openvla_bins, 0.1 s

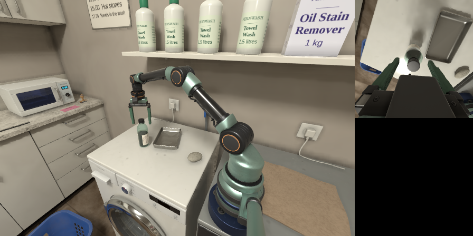R -197 21 802, 0 89 45, 100 1 -3, 80. Camera 537, 0 -89 -45

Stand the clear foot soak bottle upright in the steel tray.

128 136 132 128 128 128 255
